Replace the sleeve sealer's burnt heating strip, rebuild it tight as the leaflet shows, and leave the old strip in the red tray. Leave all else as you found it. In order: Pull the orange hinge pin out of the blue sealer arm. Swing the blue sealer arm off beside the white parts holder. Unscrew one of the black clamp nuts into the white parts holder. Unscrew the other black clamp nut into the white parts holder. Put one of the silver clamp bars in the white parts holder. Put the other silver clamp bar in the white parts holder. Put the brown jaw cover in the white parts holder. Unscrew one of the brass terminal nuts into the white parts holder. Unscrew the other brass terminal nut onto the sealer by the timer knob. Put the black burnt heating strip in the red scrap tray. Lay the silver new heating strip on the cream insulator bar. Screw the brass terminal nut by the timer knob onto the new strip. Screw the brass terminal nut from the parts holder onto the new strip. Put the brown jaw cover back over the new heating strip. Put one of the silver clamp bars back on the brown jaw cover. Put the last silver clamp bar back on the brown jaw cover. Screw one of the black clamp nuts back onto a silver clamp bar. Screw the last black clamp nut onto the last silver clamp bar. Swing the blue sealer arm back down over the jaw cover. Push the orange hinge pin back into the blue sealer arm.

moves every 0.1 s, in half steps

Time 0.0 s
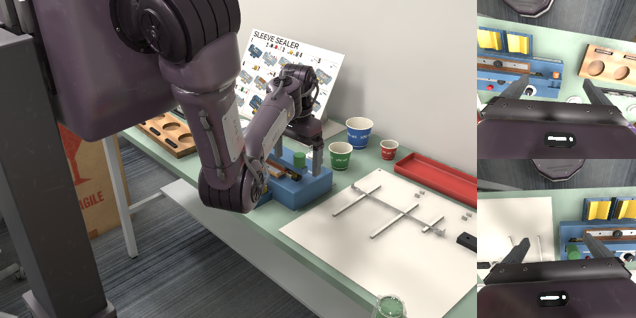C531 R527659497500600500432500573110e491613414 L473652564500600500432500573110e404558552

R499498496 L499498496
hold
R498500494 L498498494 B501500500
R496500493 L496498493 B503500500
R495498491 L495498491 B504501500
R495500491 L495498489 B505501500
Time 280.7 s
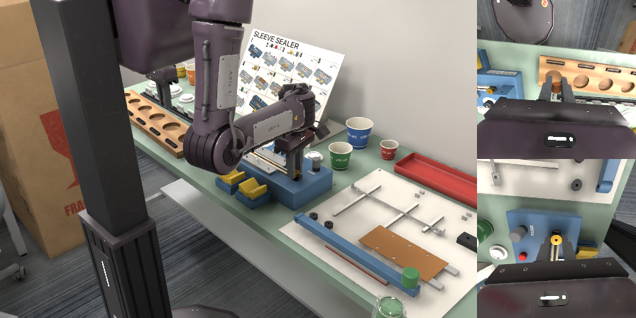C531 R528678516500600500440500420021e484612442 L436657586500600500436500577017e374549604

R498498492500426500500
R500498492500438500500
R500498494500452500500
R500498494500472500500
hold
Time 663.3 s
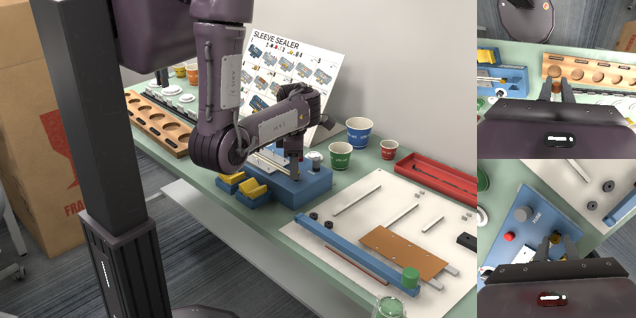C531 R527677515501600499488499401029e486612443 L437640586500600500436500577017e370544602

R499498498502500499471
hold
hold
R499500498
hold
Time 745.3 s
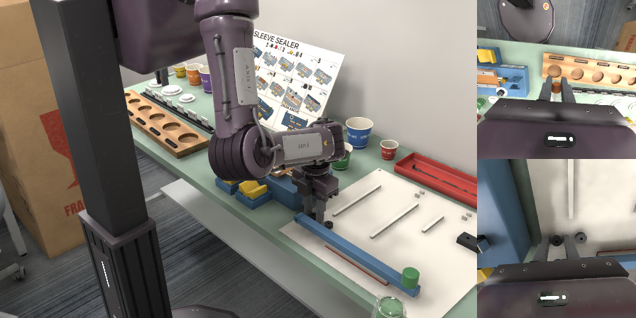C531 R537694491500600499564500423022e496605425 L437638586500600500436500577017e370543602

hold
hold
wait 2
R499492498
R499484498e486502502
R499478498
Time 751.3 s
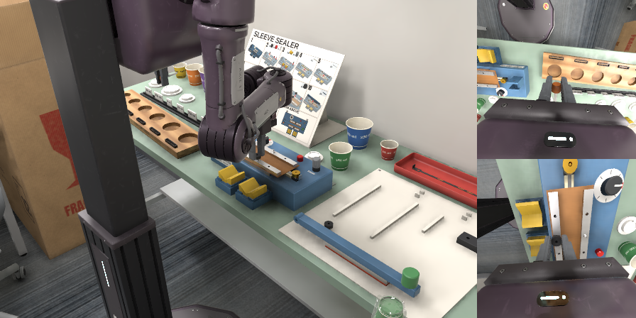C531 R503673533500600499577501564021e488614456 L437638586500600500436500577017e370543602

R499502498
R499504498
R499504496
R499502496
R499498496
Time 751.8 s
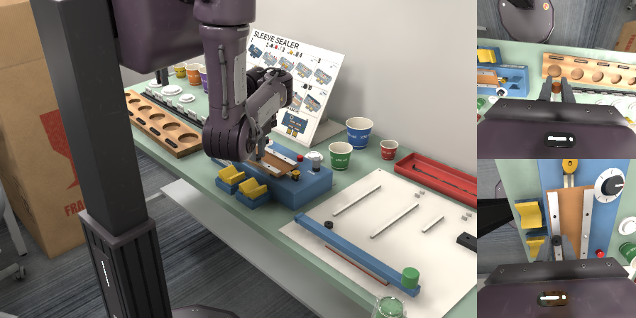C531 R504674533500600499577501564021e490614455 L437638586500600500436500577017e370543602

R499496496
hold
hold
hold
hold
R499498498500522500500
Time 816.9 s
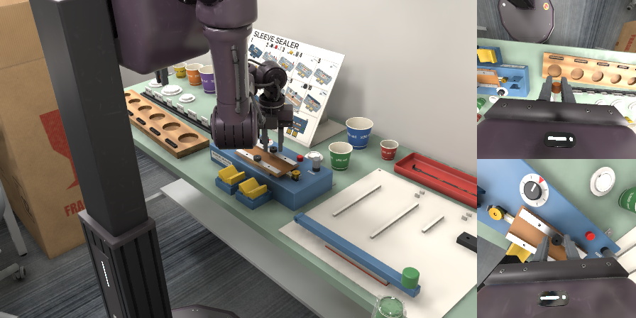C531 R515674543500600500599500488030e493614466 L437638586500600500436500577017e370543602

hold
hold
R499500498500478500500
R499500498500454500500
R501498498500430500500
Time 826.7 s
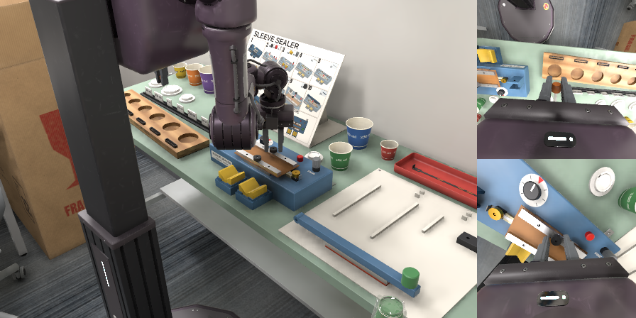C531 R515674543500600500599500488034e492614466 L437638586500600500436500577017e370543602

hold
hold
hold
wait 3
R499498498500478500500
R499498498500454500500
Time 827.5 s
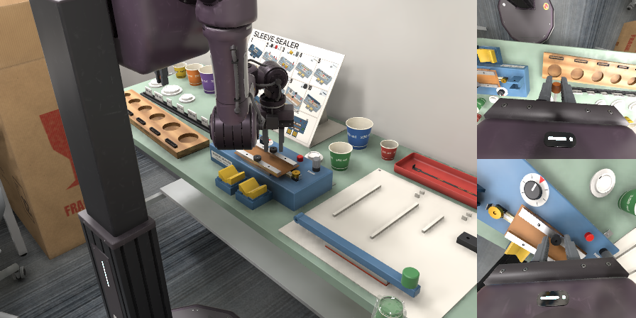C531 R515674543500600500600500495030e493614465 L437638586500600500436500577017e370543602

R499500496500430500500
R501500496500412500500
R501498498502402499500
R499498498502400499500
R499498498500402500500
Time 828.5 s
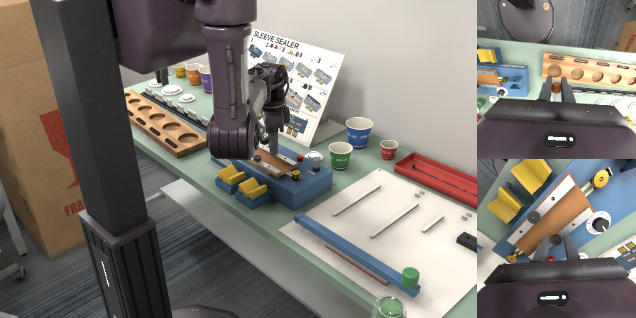C531 R515674543501600499485501599030e492614456 L437638586500600500436500577017e370543602

R501500496500402500500
R499498498500402500500
R499498498500402500500
R499498498501402502500
R499500498501402502500
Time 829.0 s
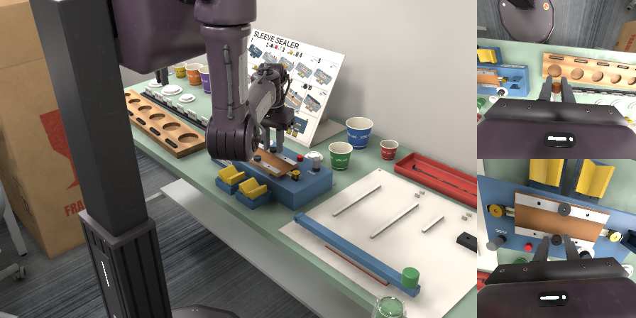C531 R516674543501600500411501545030e491614455 L437638586500600500436500577017e370543602

R499500498500402500500
R501498498500402500500
R501498498500402500500
R499500498500402500500
R499500496500402500500
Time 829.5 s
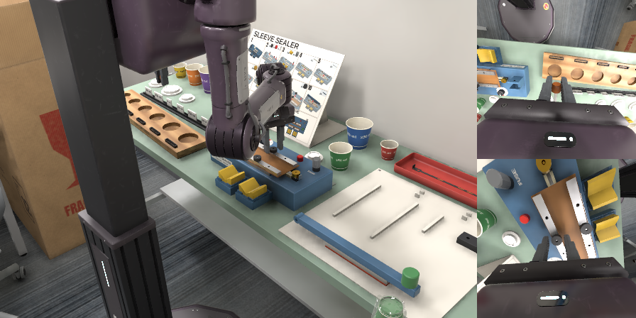C531 R516674543501600500411501454030e492614457 L437638586500600500436500577017e370543602

R499498496500402500500
R499498496500402500500
R499500498500402500500
R499500498498402501500
R499498498498402501500
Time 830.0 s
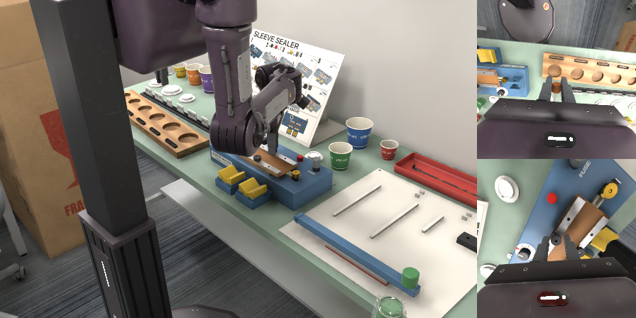C531 R515674543501600500485500401030e494614462 L437638586500600500436500577017e370543602

R499498498500400500500
R501500498501402502500e509500516
R501500498501402502500e500500508
R499498496500402500500e499500504
R499498496500402500500e501500504
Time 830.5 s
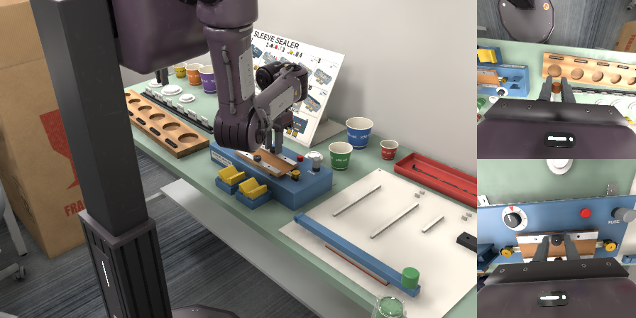C531 R515674543500600500572500431030e495614465 L437638586500600500436500577017e370543602

R499498498500402500500e501500504
R499500498500402500500e502500501
R501500498500400500500e504500505
R501500498500404500500e504500507
R501498498500422500500
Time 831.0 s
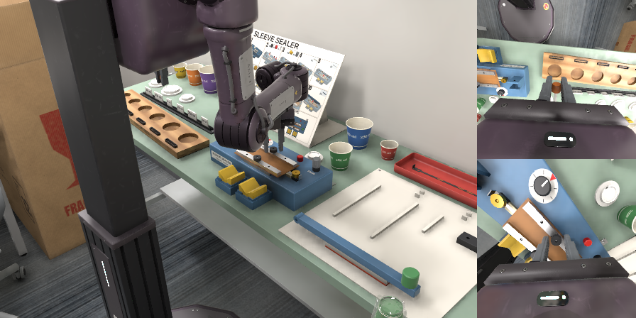C531 R515674543500600500599500517030e496614465 L437638586500600500436500577017e370543602

R499498498500444500500
R499498498500470500500e503498503
hold
hold
hold
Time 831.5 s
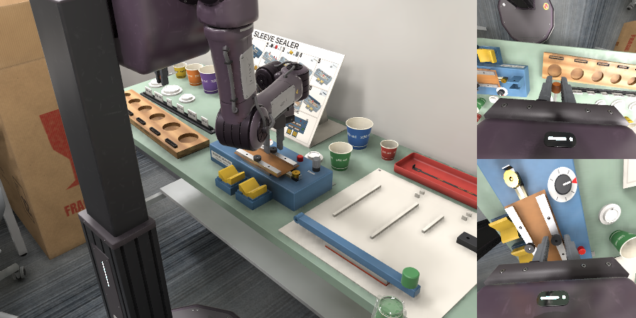C531 R515674543500600499591500543030e496614466 L437638586500600500436500577017e370543602

R501500498500500500470
hold
hold
hold
hold
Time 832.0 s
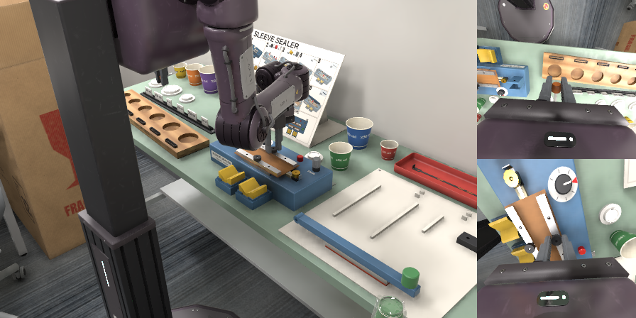C531 R515674543500600499590500543021e496614466 L437638586500600500436500577017e370543602

hold
hold
hold
R501498498502522499500
R501498498502546499500
R501498498502570499500
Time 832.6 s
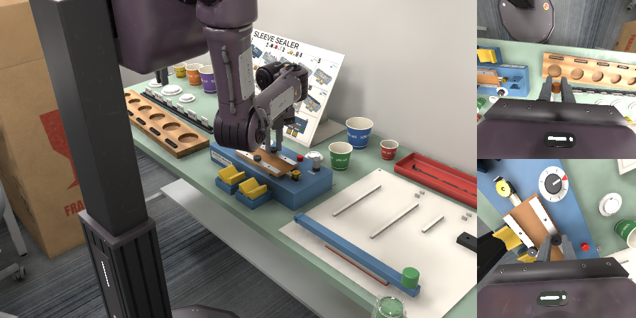C531 R515674543500600500596500527021e496614465 L437638586500600500436500577017e370543602

R501498498500590500500
R501498498500598500500
R499498498500598500500
R499498498500598500500
R499498498500598500500
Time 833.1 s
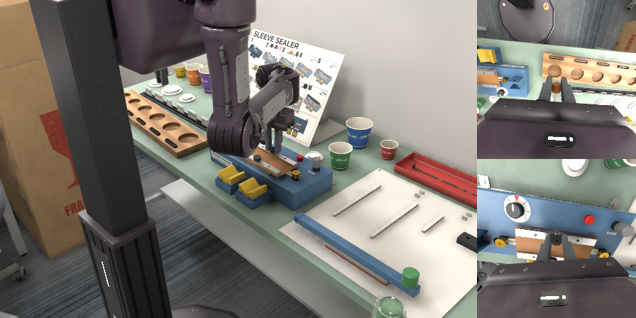C531 R515675543500600500574500433021e492614460 L437638586500600500436500577017e370543602

R499498498499598498500
R501498498499598498500
R501498498502600499500
R501498498502600499500
R499498498500598500500
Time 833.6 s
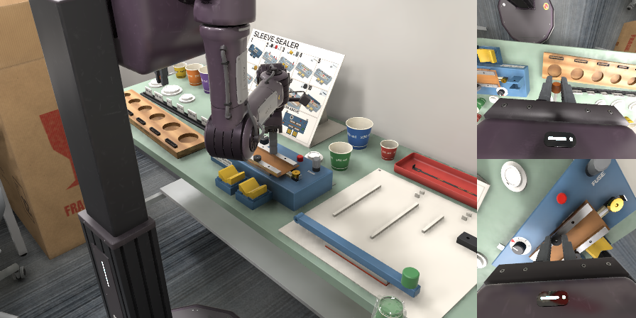C531 R515675543500600500488500401021e491614457 L437638586500600500436500577017e370543602

R499498498500598500500
R499498498500598500500
R499498498500598500500
R501498498500598500500
R501498498500598500500
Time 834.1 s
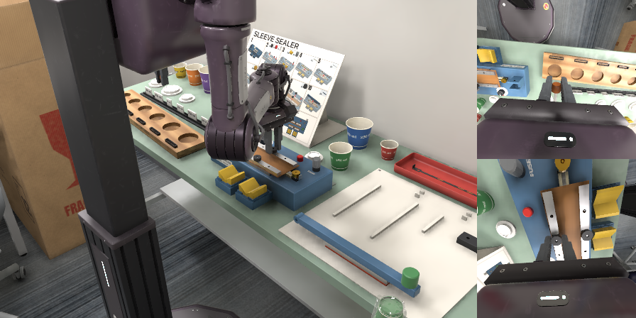C531 R515675543500600500418500443021e491614456 L437638586500600500436500577017e370543602

R501498498500600500500
R501498498500598500500
R501498498500598500500
R501498498500598500500
R501498498500598500500
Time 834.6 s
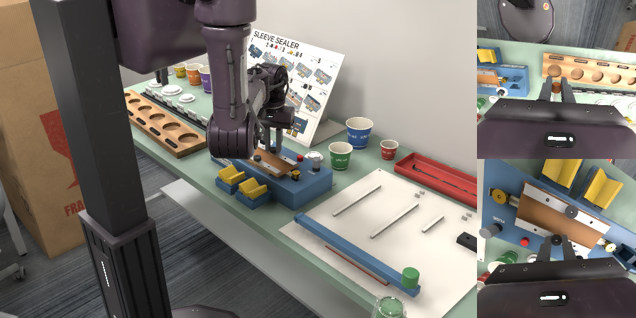C531 R516675543500600500410500543021e492614457 L437638586500600500436500577017e370543602

R501498498500598500500e507500523
R501498498500600500500
R501498498500600500500
R501498498501598498500
R501498498501598498500
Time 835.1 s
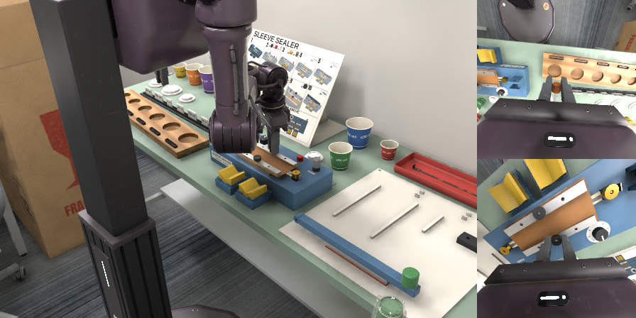C531 R515675543501600500482501598021e493614462 L437638586500600500436500577017e370543602

R501498498500598500500
R501498498500598500500e500498521
R501498498500598500500e500500508
R501498498502600499500e501500504
R501498498502600499500e502500501
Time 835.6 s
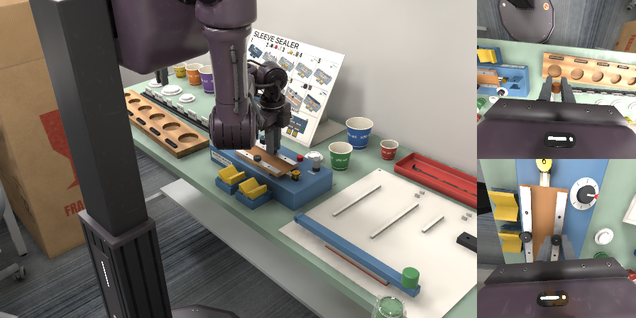C531 R515675543500600500570501571021e492614466 L437638586500600500436500577017e370543602

R499498498500598500500e502500501
R499498498500598500500e500498500
R501498498499596498500e501498502
R499498498499578498500
R499498498499556498500e502500501
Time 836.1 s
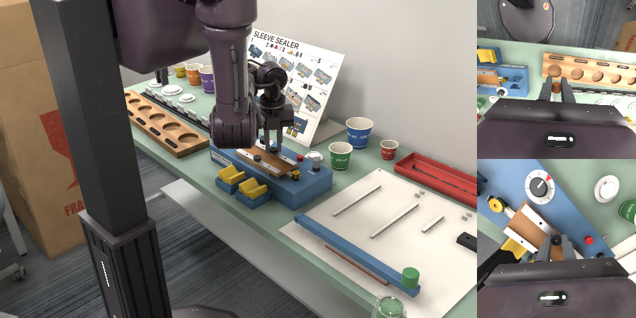C531 R515675543500600499600500496021e492614466 L437638586500600500436500577017e370543602

R499498498502530499500
hold
hold
R499498498500500500514
R499498498500500500509
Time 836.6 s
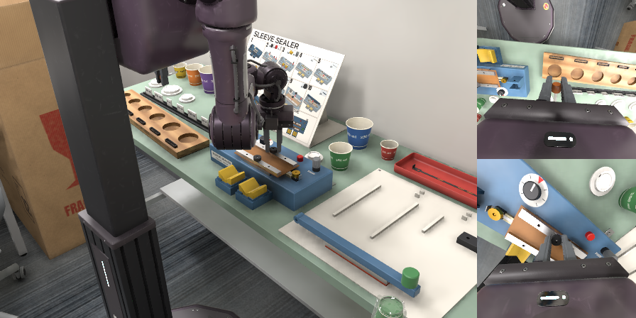C531 R515675543500600500599500488021e492614466 L437638586500600500436500577017e370543602

hold
hold
hold
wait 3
R501500498500478500500
R501500498500454500500
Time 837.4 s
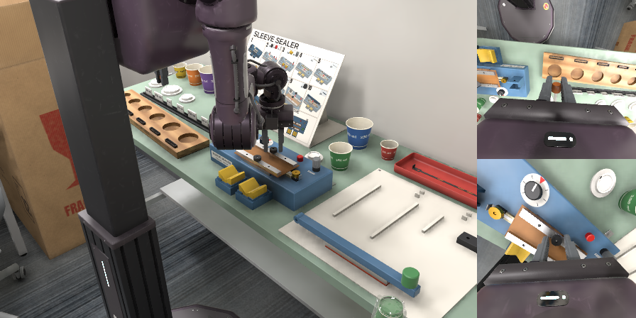C531 R515675543500600500599500490030e492614465 L437638586500600500436500577017e370543602

R501498496500430500500
R501498496500410500500
R501498498500402500500
R499498498502402501500
R498500499502402501500
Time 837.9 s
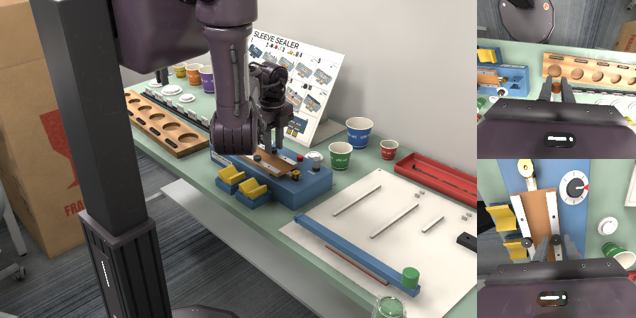C531 R515675543500600499572500569030e493614460 L437638586500600500436500577017e370543602

R499500498500402500500
R499498496500400500500
R501498498500400500500
R499498498500402500500
R499500496500404500500
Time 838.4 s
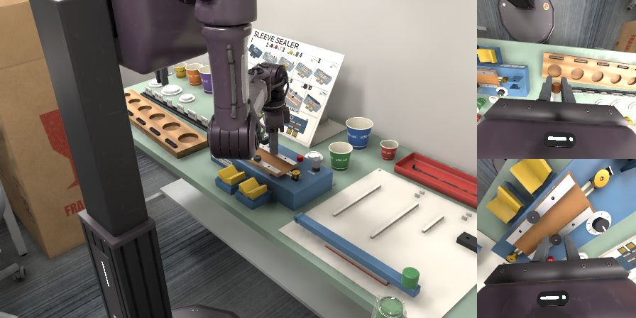C531 R516674543501600499494501600030e492614456 L437638586500600500436500577017e370543602

R499500496501402502500
R501498498501402502500
R499498498500402500500
R499498498500402500500
R501498498500402500500
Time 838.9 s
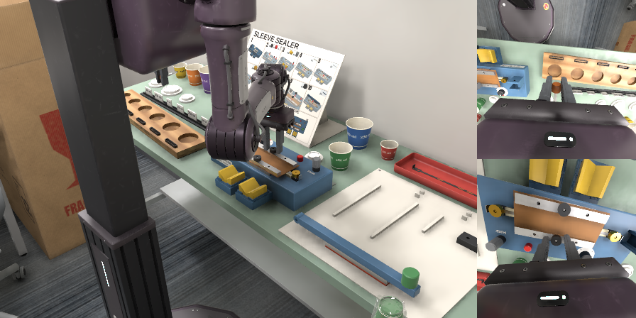C531 R516674543501600500411501546030e492614455 L437638586500600500436500577017e370543602

R499500498500402500500
R499500498500402500500
R499498498500400500500
R501498498500402500500
R499500498501402502500
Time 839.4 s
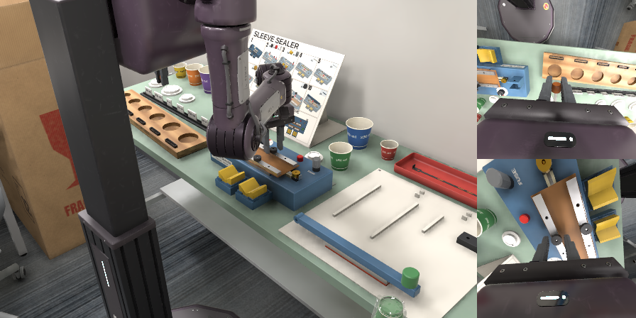C531 R515674543501600500407501462030e492614457 L437638586500600500436500577017e370543602

R499500496499402502500
R501498496500402500500
R499498498500402500500
R499500498500402500500
R499500498500402500500
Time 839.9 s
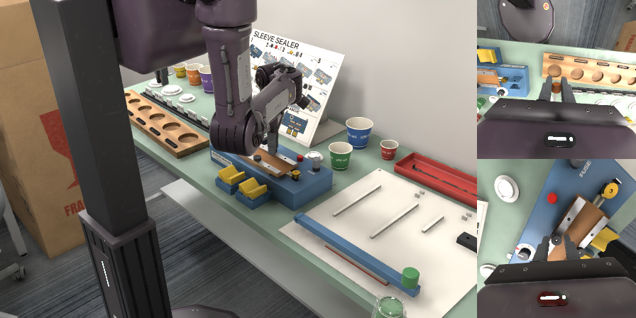C531 R515675543500600500486500401030e494614462 L437638586500600500436500577017e370543602

R501498498500402500500
R501498498500402500500e508500519
R501498496500402500500e500500506
R499500496498402501500e499500504
R499500498500400500500e501500504
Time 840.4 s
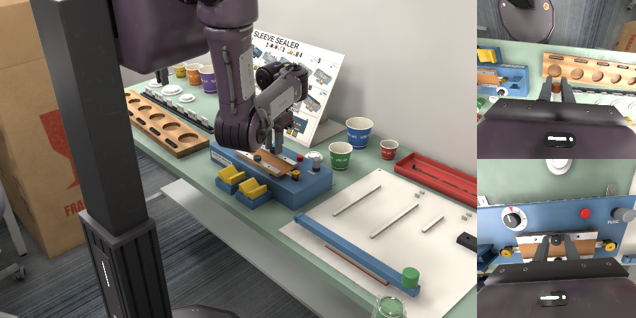C531 R515675543500600500572500431030e496614465 L437638586500600500436500577017e370543602

R499500498500400500500e502500501
R499498498500402500500e501500502
R499498498500402500500e504498505
R499500498500404500500e507498508
R501500498500422500500
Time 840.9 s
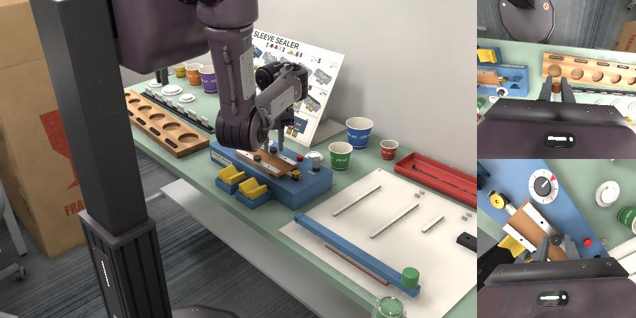C531 R515675543500600500599500517030e496614465 L437638586500600500436500577017e370543602

R501498496500444500500
R501498496501470502500e499500504
hold
R499500498500500500500
hold
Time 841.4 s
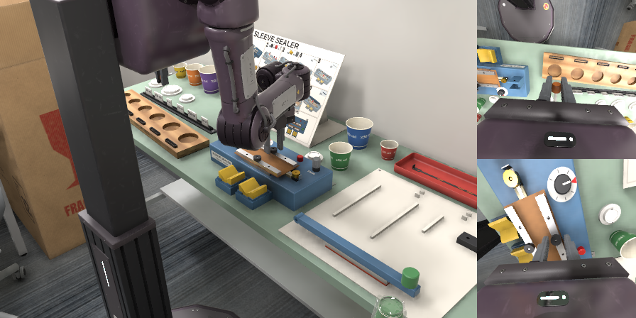C531 R515675543500600500590500543030e497614466 L437638586500600500436500577017e370543602

hold
R499498496500500500470
hold
hold
hold
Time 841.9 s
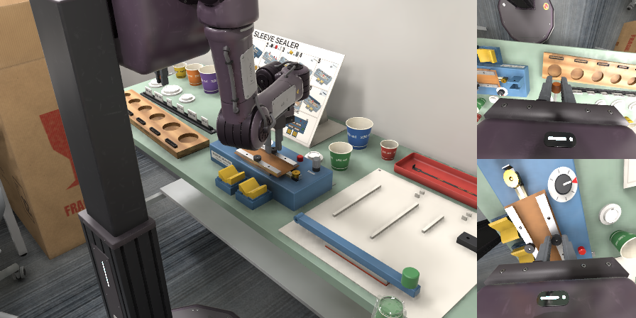C531 R515675543500600500590500543021e497614466 L437638586500600500436500577017e370543602

hold
hold
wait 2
R501500498500520500500
R501500498500544500500
R499500498500570500500
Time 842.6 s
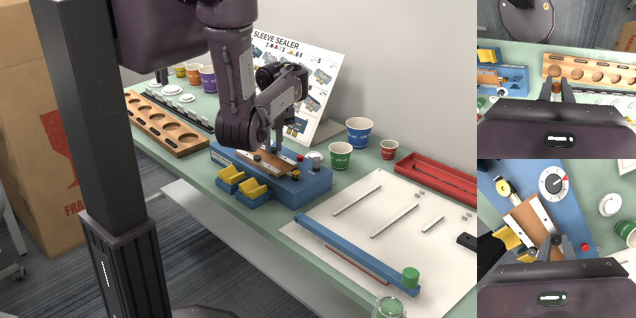C531 R515675543500600500596500527021e496614465 L437638586500600500436500577017e370543602

R499500498500588500500
R499500498502596499500
R499500498502596499500
R499500498500598500500
R499500498500596500500
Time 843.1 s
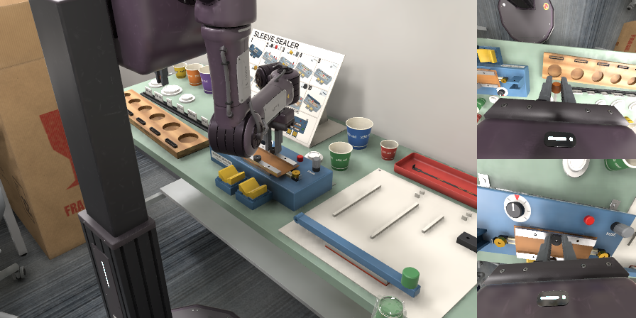C531 R515675543500600500576500434021e493615461 L437638586500600500436500577017e370543602

R499500498500596500500
R501500498502596499500
R501500498502596499500
R501500498500598500500
R501500498500598500500
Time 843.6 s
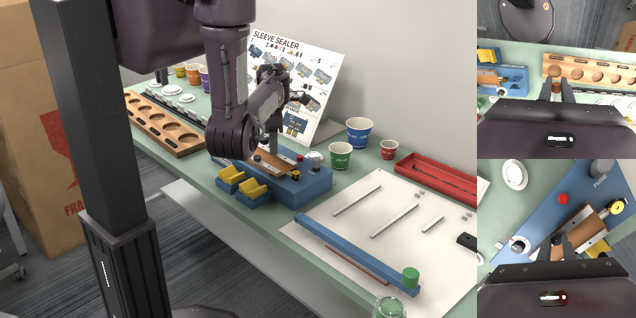C531 R515675543500600500492500400021e492614457 L437638586500600500436500577017e370543602

R501500498502596499500
R501500498502596499500
R501500498500596500500
R501500498500596500500
R501500498500596500500
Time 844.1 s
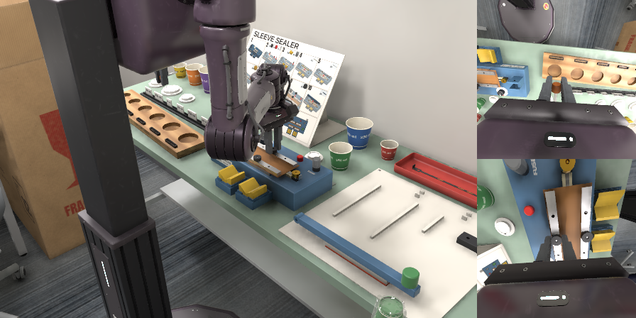C531 R515675543500600500416500446021e491614456 L437638586500600500436500577017e370543602

R501500498500598500500
R501500498500596500500
R499500498500596500500
R499500498500594500500
R501500498500576500500
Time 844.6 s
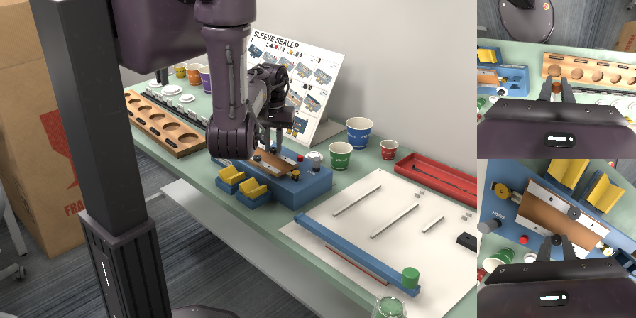C531 R516675543500600500406500533021e492614457 L437638586500600500436500577017e370543602

R501500498499554498500
R501500498499528498500
R501500498502508499500
hold
R501500498500500500500
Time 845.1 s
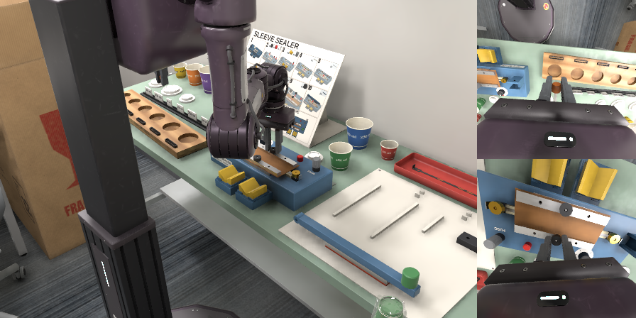C531 R516675543500600500413500550021e492614457 L437638586500600500436500577017e370543602

hold
hold
R501500498500504500500e503500510
R501500498500510500500
R501498498500518500500
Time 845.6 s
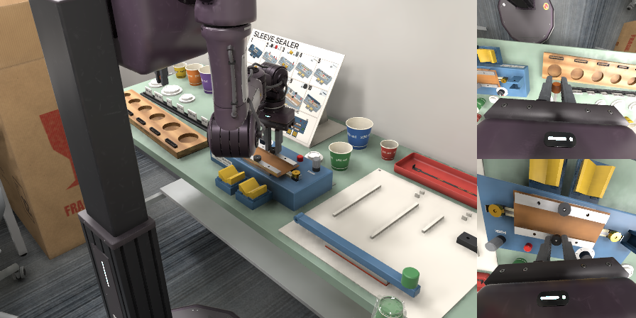C531 R516675543500600499417500555021e492614458 L437638586500600500436500577017e370543602

R501498498500522500500
R501498498502524499500
R501498498502526499500
R501498498500526500500
R501498498500526500500
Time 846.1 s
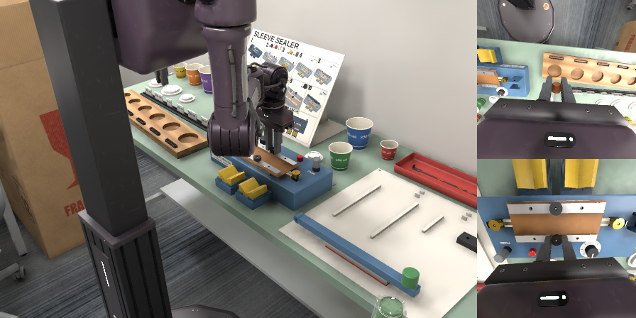C531 R516675543500600500430500572021e492615459 L437638586500600500436500577017e370543602

R501498498500526500500
R501498498500526500500
R501498498499526498500
R501498498500524500500
R501498498500524500500
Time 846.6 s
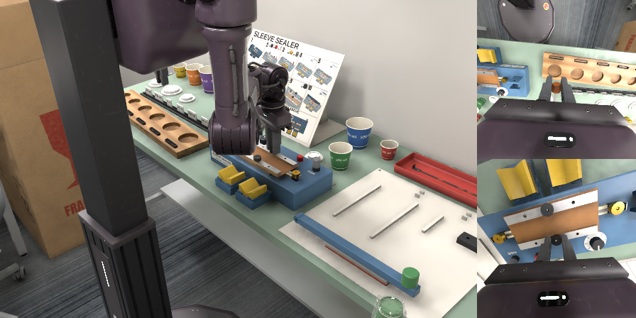C531 R515675543500600499452501588021e492615461 L437638586500600500436500577017e370543602

R501498498502526499500
R501500498501526498500
R501500498500526500500
R501500498500526500500
R501500498500526500500
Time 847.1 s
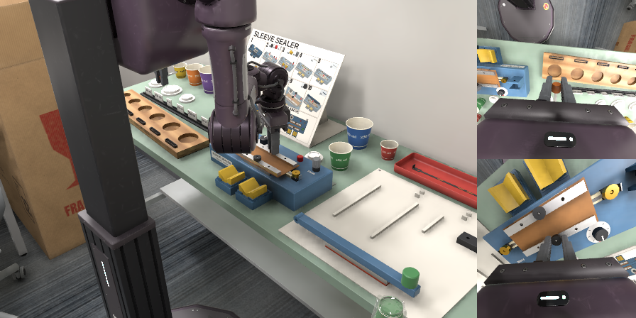C531 R515675543500600499475501597021e492614462 L437638586500600500436500577017e370543602

R501500498500524500500
R499500498500524500500
R499498498499526498500
R499498498499526498500
R499498498502526499500
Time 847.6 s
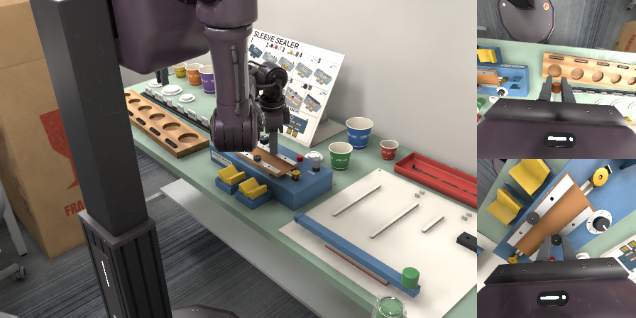C531 R515675543500600499500501600021e493614464 L437638586500600500436500577017e370543602

R499498496502524499500
R499498496500524500500
R499498496500526500500
R501500496500526500500
R501500496500526500500
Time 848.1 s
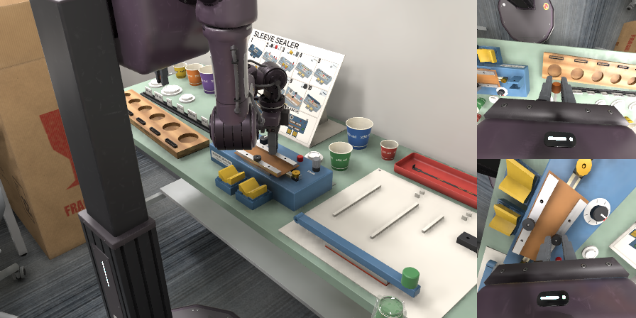C531 R515675543500600499524501597021e492614465 L437638586500600500436500577017e370543602

R501500498500526500500
R499498498500526500500e500500500
R499500498500526500500
R501500498500526500500
R499500498500526500500e499502498
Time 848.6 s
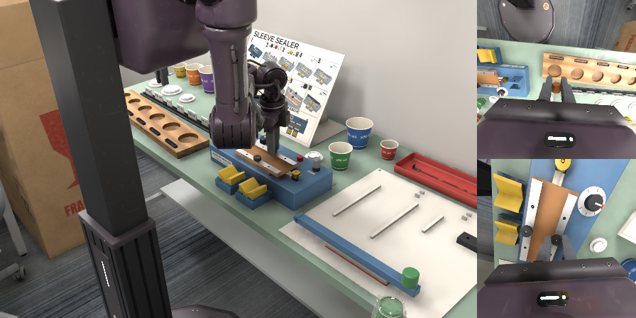C531 R515675543500600499547501588021e492614466 L437638586500600500436500577017e370543602

R499500498502526499500
R499498498502526499500
R499498498500524500500
R499498498500518500500
R499498498500512500500
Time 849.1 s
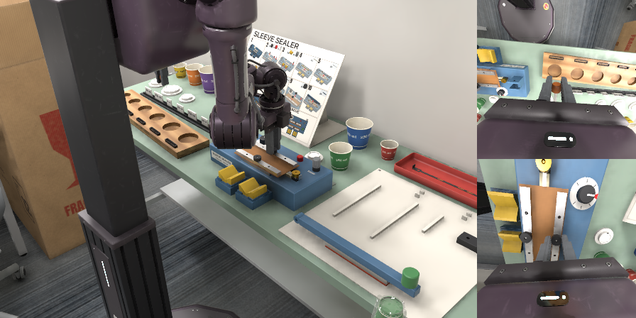C531 R515675543500600499564500577021e492614466 L437638586500600500436500577017e370543602

R499498498500510500500e499500498
R499498498500510500500
R499498498500508500500
R499498498500508500500
R499498498502510499500
